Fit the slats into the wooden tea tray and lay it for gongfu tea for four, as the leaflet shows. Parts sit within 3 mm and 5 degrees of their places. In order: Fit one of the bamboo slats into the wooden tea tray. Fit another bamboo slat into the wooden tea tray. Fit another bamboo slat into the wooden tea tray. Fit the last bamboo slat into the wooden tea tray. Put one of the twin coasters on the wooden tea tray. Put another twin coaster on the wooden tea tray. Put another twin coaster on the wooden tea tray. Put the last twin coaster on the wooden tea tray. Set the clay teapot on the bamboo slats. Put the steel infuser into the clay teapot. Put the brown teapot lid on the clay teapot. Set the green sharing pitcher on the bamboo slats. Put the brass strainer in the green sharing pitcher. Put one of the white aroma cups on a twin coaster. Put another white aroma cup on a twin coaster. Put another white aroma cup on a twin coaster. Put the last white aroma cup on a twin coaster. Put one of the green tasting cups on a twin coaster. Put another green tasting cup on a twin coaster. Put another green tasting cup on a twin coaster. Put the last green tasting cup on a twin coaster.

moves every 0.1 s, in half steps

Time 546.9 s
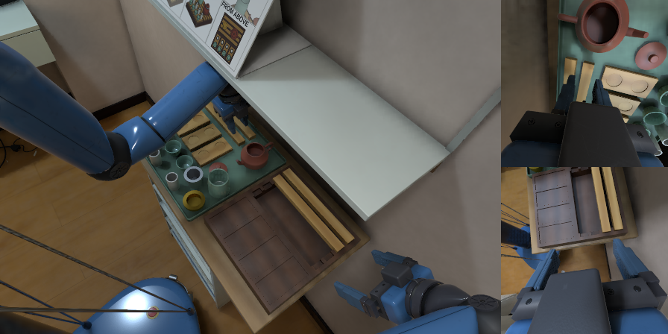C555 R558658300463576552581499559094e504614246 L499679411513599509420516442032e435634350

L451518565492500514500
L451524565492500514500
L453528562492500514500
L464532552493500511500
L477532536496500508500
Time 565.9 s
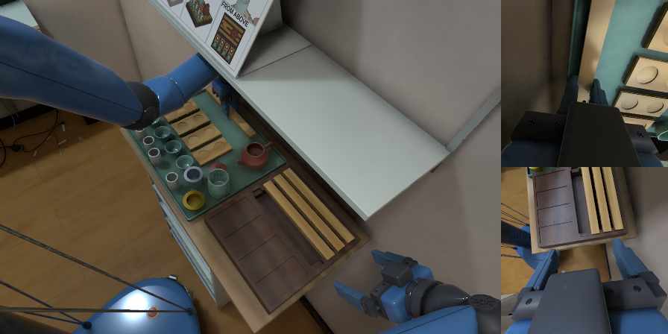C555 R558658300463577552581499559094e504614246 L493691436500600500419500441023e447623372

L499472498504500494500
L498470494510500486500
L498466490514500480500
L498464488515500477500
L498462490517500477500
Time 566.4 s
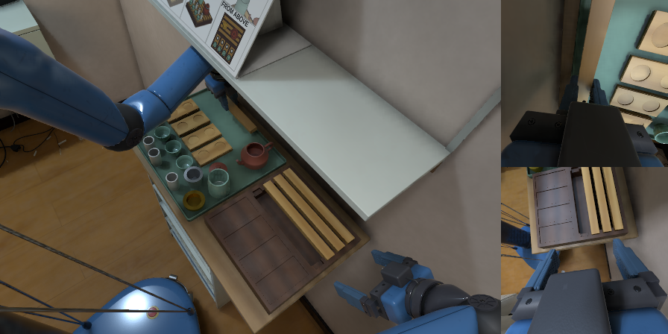C555 R558658300462576552581499559094e504614246 L493682434517598511421520442023e439629363

L501462491517500477500
L503464486516500479500
L507474466512500485500
L512488445505500492500
L516496432
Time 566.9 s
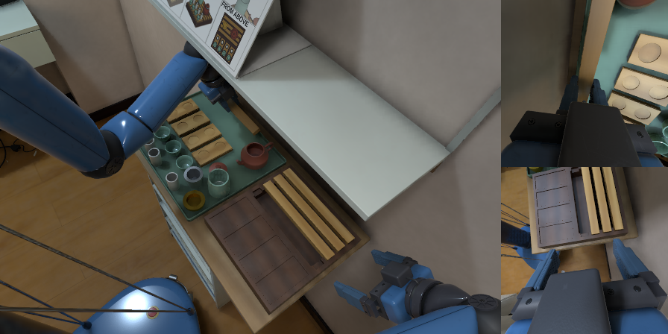C555 R558658300462577552581500559094e504614246 L495675425530593522425537445023e431635350

L515496426
L516498422
L516500422
L514500422
L514498422
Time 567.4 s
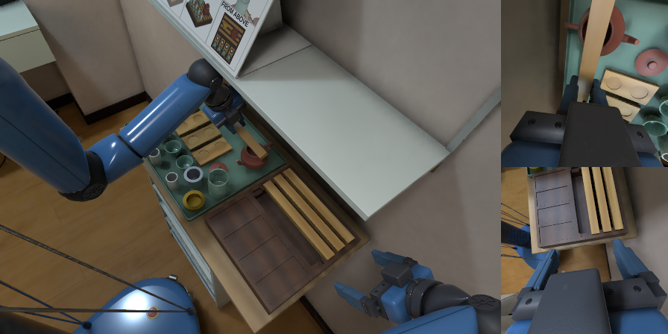C555 R558658300462577552581499559094e504614246 L500675403530593522425537445023e425637339

L517496425
L523496430
L525496429
L524498427
L526498426
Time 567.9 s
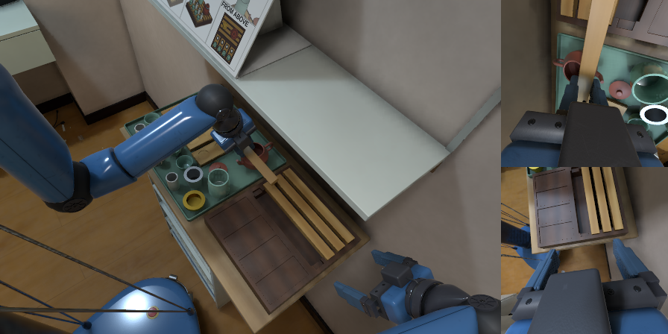C555 R558658300462577552581500559094e504614246 L506674383530593522425537445023e420638333

L530500425
L532502424
L530502425
L529500428
L529498429
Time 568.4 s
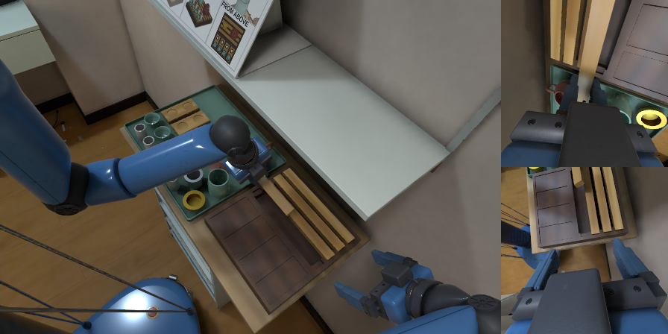C555 R558658300463577552581499559094e504614246 L515674362530593522425537445023e421638332

L528498432
L526500433
L525506442494502507500
L526512450488502515500
L526516461485500518500
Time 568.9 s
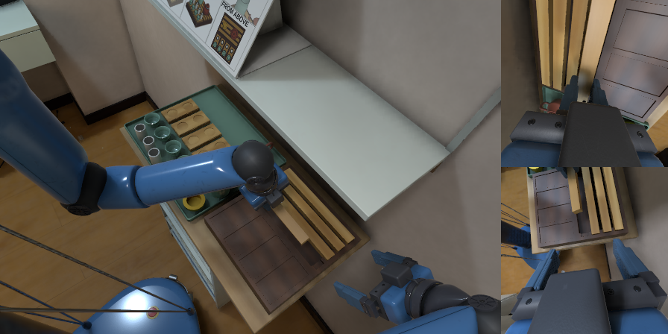C555 R558658300463577552581499559094e504614246 L522676346523596517422529444023e429637332

L526518467482500521500
L529518470481500524500
L528516473483500523500
L523514477488500519500
L516514479490500514500
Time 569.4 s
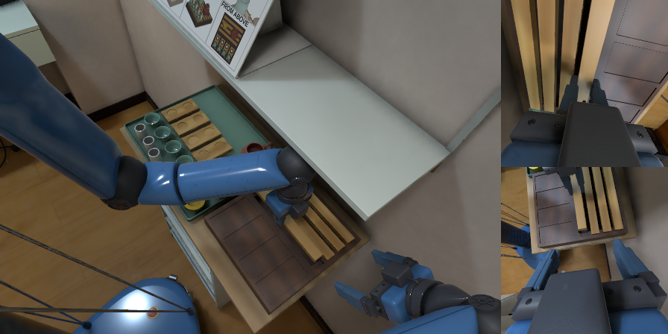C555 R559658300463577552581499559094e504614246 L529681339503600503419504441023e447633333

L510512486492500507500
L505510492
L502510495498500501500
L500508496
hold
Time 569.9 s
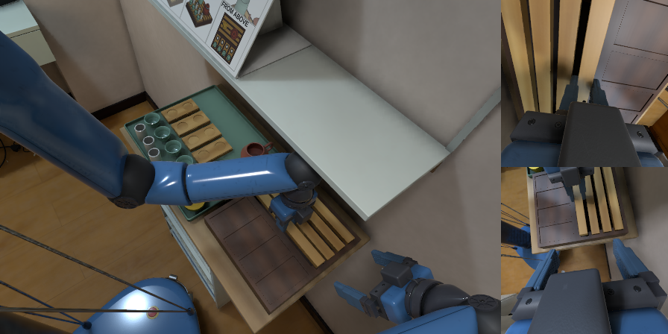C555 R558658300463577552581499559094e504614246 L530684337501600499419500441023e451632333

hold
hold
L500500500
L501502502
L501504502
L500504500
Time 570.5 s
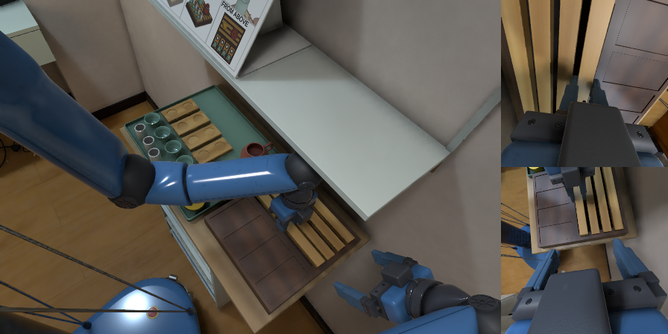C555 R558658300463577552581499559094e504614246 L531685337501600499419500441023e451632333

hold
hold
hold
L500498500501500502500
hold
hold
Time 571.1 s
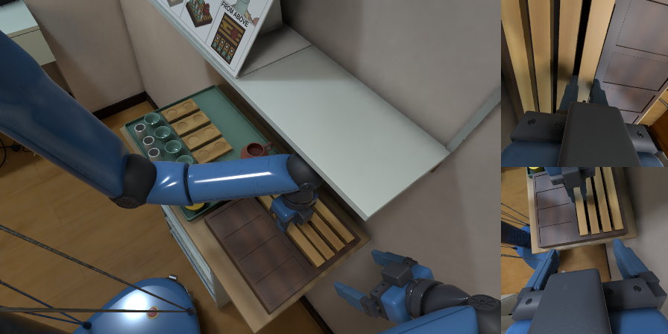C555 R558658300463577552581499559094e504614246 L531685337500600500419500441023e451631333

L500502500
hold
L499502498
L499502498
L500502500
hold
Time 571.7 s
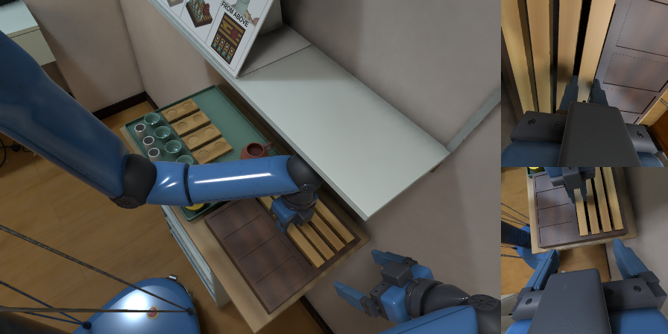C555 R558658300463577552581499559094e504614246 L531686337500600500419500442023e451631333

L500502500
L500500500
hold
L500498500502500499514
L500500500502500499504
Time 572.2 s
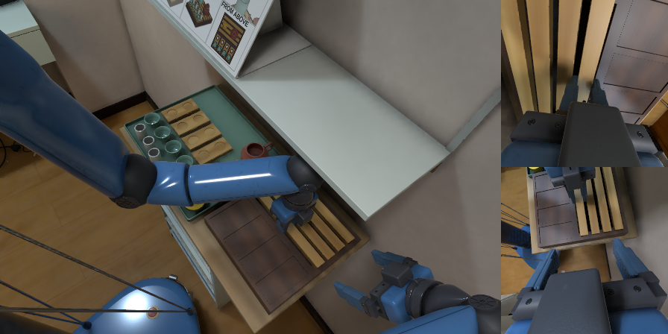C555 R558658300463576552581499559094e504614246 L531686337500600500419500441023e451631333

L499500498
hold
L501500502500500500495
L498502501498502501497
hold
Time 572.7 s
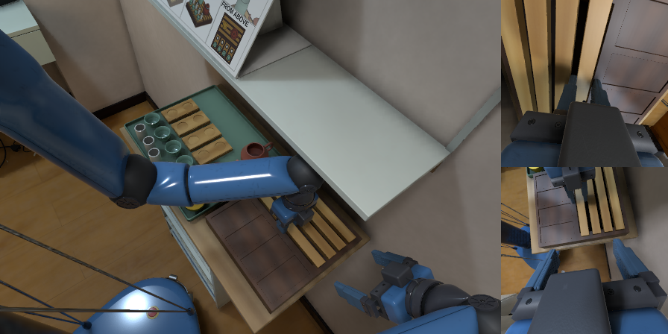C555 R559658300462576552581500559094e504614246 L531686337500600500419500442027e451632333

hold
hold
hold
hold
hold
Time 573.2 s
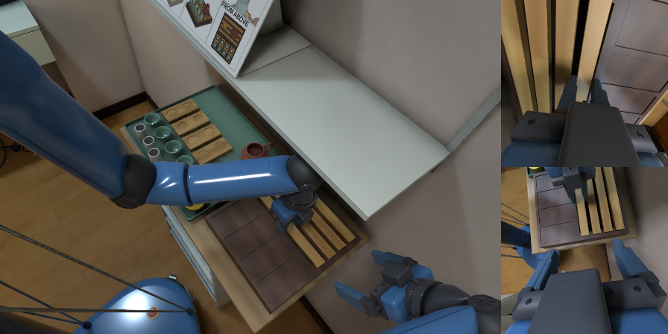C555 R559658300463577552581499559094e504614246 L531686337500600500419500442027e451632333

hold
hold
L495494498
L493488498500498500500
L490484502500496500500
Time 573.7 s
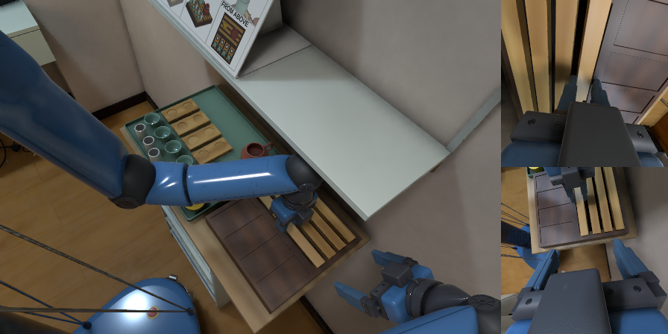C555 R559658300462576552581499559094e504614246 L531685337501600500419501442027e451632333

L483482506500494500503
L465482515498486501500
L446482520497478499506
L431484526497472499500
L426486529497468499504
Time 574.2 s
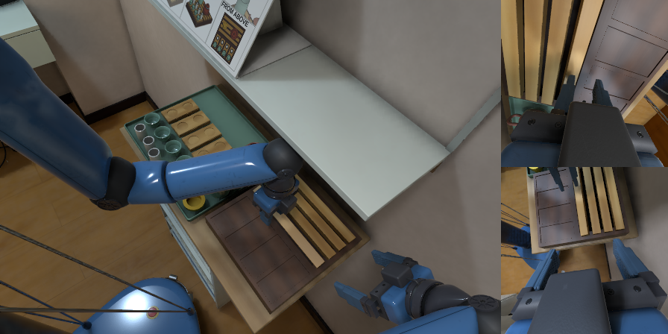C555 R558658300462576552581500559094e504614246 L519680341502600499429500429033e440635334

L429486533497468497500
L437488536499468496504
L445494542499468498500
L451496548497466499504
L455494551497466499500
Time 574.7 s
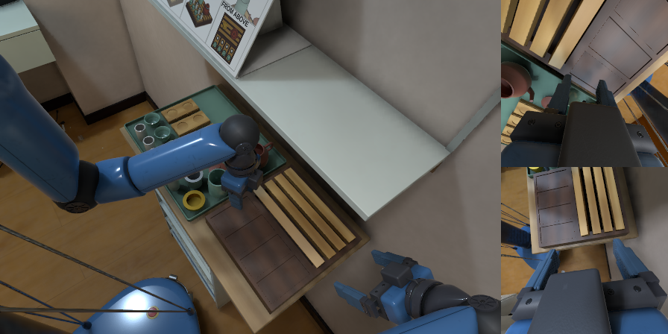C555 R558658300463576552581499559094e504614246 L502678352505600497455500411045e424638333

L453494551499468498504
L453494551499466498500
L455494553499466496500
L453498558499468498500
L449502564500470500504
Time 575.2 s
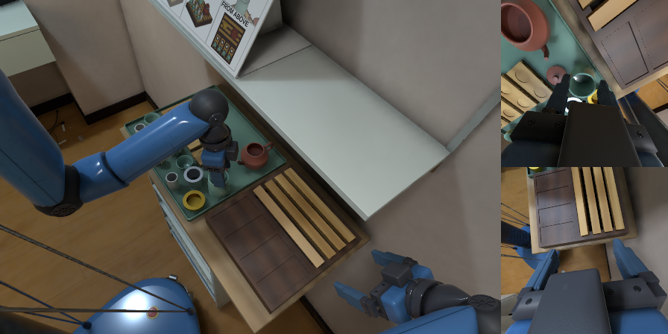C555 R558658300463576552581499559094e504614246 L489676367509600498486499401049e416638331

L451502569501472502500
L452504571501472504500
L452504571501472502500
L450504572501470502503
L450504572501470504500
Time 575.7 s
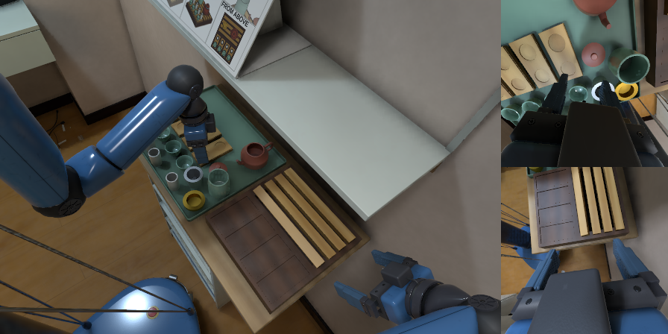C555 R558658300463576552581499559094e504614246 L475677387508600500514499401056e417638331

L452506571501472504500
L459510575501476504500
L465514579501478504500
L471516583500478504500
L475518584500478504500
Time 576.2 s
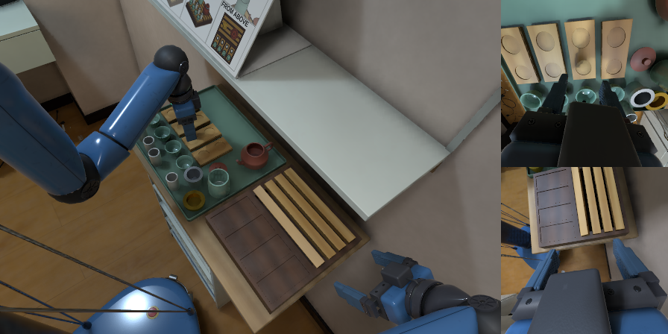C555 R558658300463576552581499559094e504614246 L464681408505600501537499407056e422638339

L475516584500480504500
L474514580500480504500
L471514579500480504500
L467514574500480504500
L473516561499484503500
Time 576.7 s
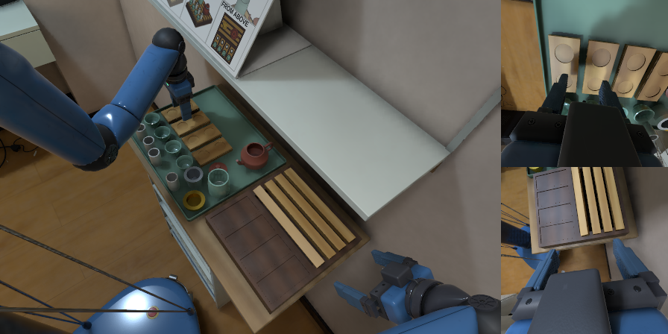C555 R558658300463576552581499559094e504614246 L456685430501600500555499416056e427634356

L481520546501490502500
L489520528
L496516512
L500512504500500500500
L498510501
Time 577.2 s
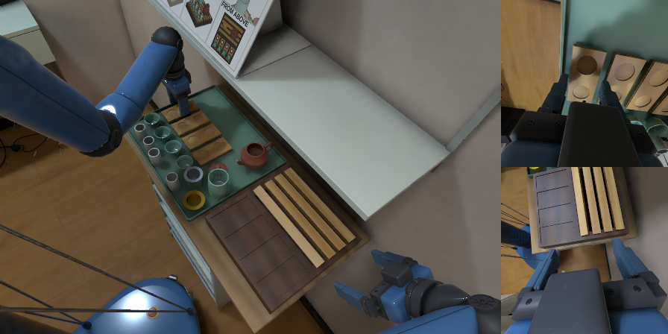C555 R558658300463577552581499559094e504614246 L454690437500600499559499419056e427632362

L500510500
L500510500
L500506500
hold
hold
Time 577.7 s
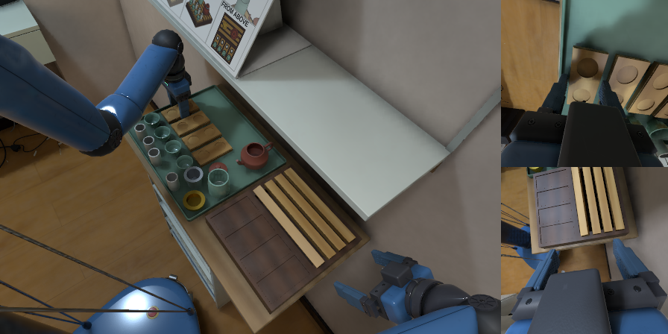C555 R558658300463577552581499559094e504614246 L454692437500600499559499419056e427632362

R496504506500500500496
R490508514497500499485
R482512526495500498500
R476514539494500496470
R468520546493500494500
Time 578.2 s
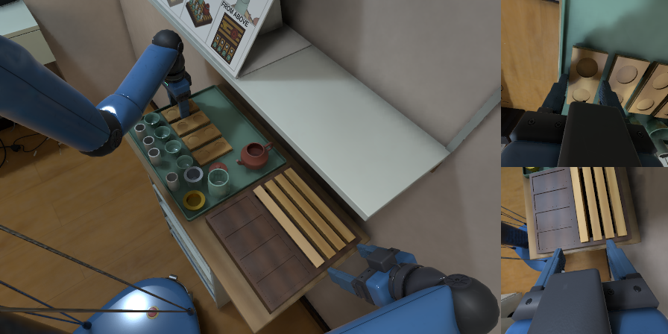C555 R554661307464579549581500559066e501616248 L454692437500600499559499419056e427632362

R462522548491500493477
R462522548491500493500
R464522547493500494485
R466522547492500495500
R467520548492500495485
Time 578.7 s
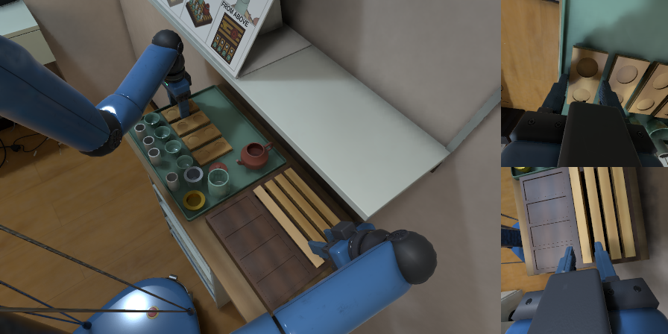C555 R544667321469585542581500559028e494619255 L454692437500600499559499419056e427632362

R467518550493500494500
R466518553491500493487
R463518550491500493500
R463520545493500494493
R466528542494500496500
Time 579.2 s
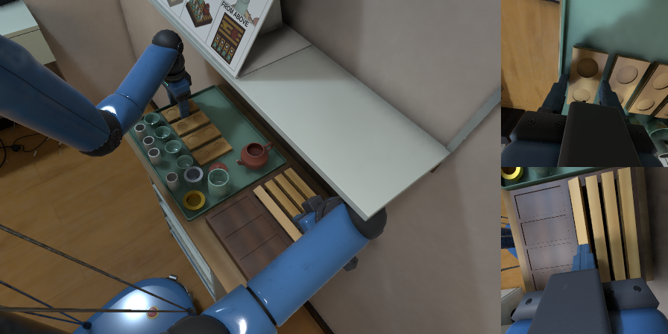C555 R534673334474590536581500559000e488620262 L454692437500600499559499419056e427632362

R471532538
R481532528499500498500
R487530517
R493522509
R497512503
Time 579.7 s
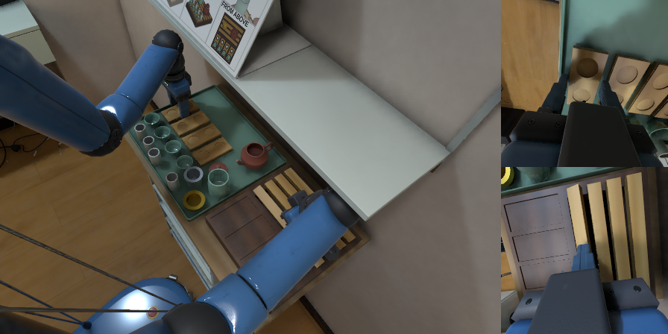C555 R530681340475590535581499559000e487619265 L454692437500600499559499419056e427632362

R498506501
R498506501
R498508501
R498508501
R500506500
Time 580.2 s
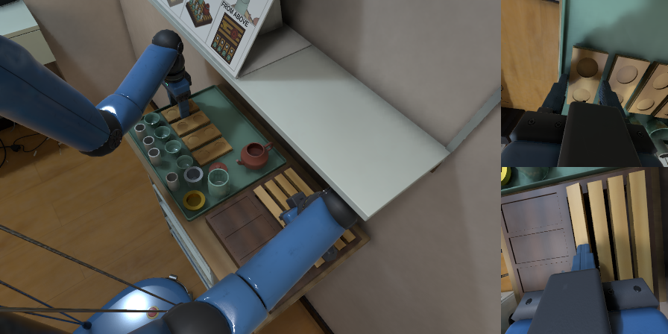C555 R530683340475590535581499559000e487619266 L454692437500600499559499419056e427632362

R502508499
R502506499
R502506499
R502508499
R503510501
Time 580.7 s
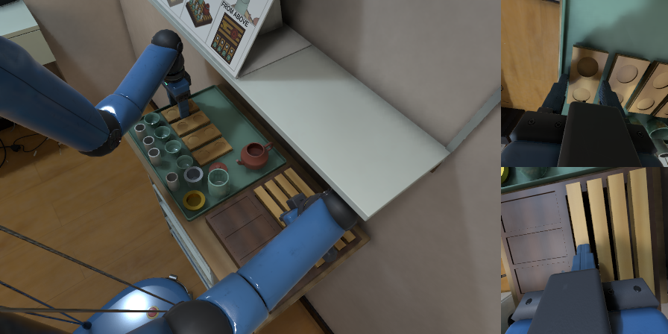C555 R530684340475590535581499559000e487618266 L453692437501600499559499419056e427632362

hold
hold
hold
R502504499498502501514
R501496497498502501508
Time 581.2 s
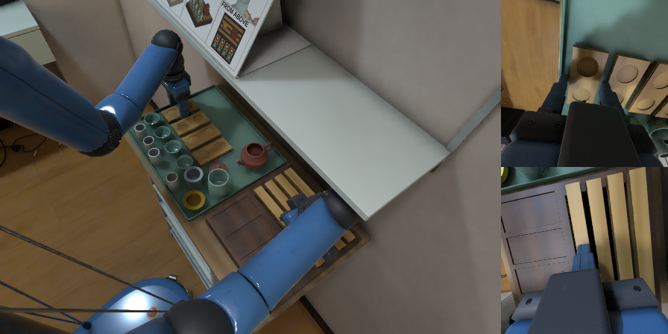C555 R530684340475590535581500559000e487618266 L453692437500600499559499419056e427632362

R502486495499500498500
R504474492502500499516
R506466483
R513462472503500503523
R523464459506498504500
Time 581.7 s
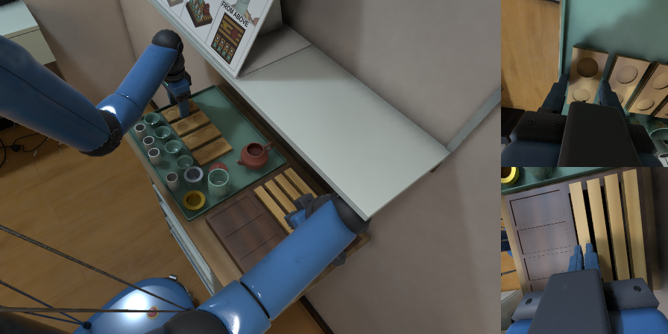C555 R533676335474589537581499558014e487620263 L453692437500600499559499419056e428632362

R536470448508498505535
R542474446509500507500
R544474446508500505519
R539470445508500505500
R533470445507500508513
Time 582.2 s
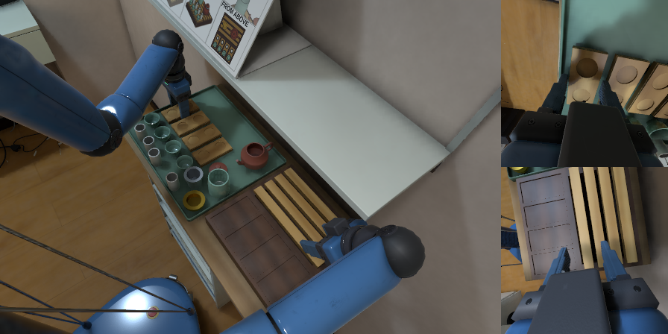C555 R544668320469585544581499559062e492620255 L454692437500600499559499419056e427632362

R536470446507500508500
R540472447508500505512
R540474447508500505500
R535476451507500506507
R529478462506500504500
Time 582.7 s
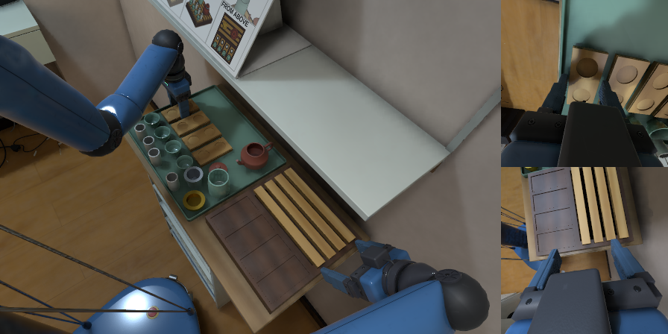C555 R554661306465579550581499558087e500617249 L454692437500600499559499419056e427632362

R519484472505500502504
R513488476503500503500
R512488481503500503503
R510490486
R505496490
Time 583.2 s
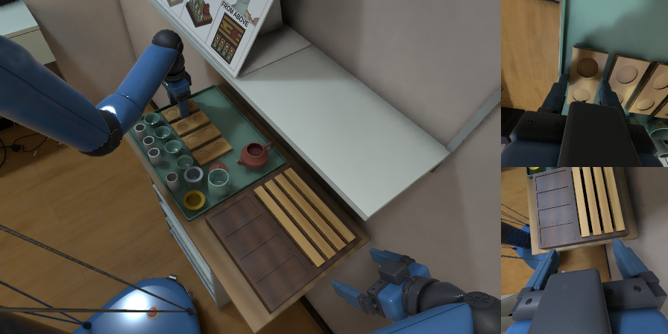C555 R558658301463577552581499559094e503615246 L454692437500600499559499419056e427632362

R502498493
hold
hold
hold
L500502500
L500506500
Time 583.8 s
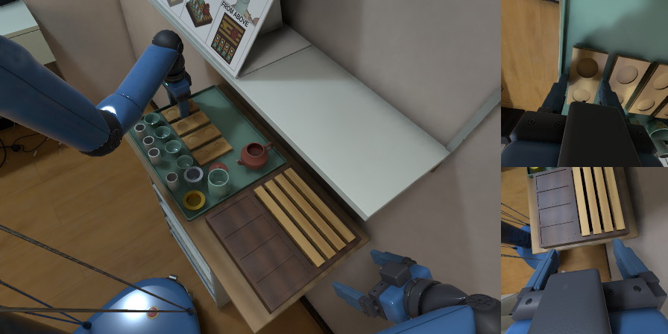C555 R558658300463577552581499559094e504615246 L454693437500600499559499419056e427632362

L500506500503500501500
L500506500
hold
hold
L500500500500500500496
hold
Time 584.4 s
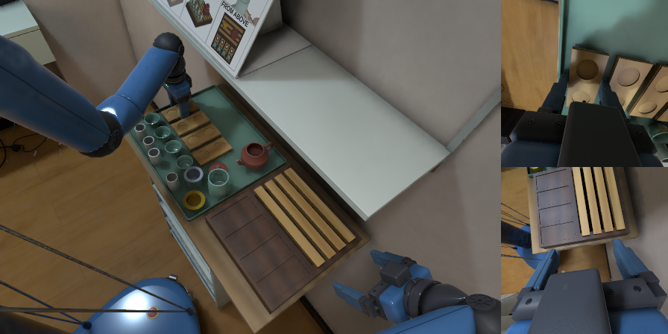C555 R558658300463577552581499559094e504615246 L454694437500600500559500419056e428632361

hold
L500498500500500500496
hold
hold
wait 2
L499494498
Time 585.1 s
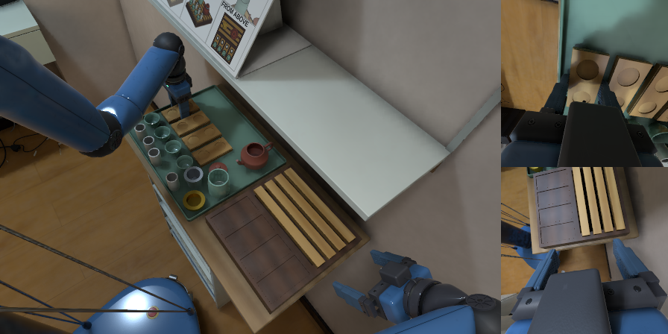C555 R558658300463577552581499559094e504615246 L454694437500600500559500419051e428632361

L501486497
L499474498
L498464494
L492458473
L491454452
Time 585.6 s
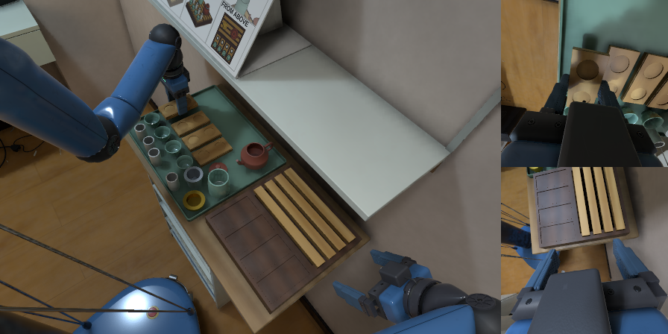C555 R558658300463577552581500559094e504615246 L453685433500600501559501419051e427633359

L501464440
L518476432499500498500
L531484429
L537488427499500498500
L537490427501500497500
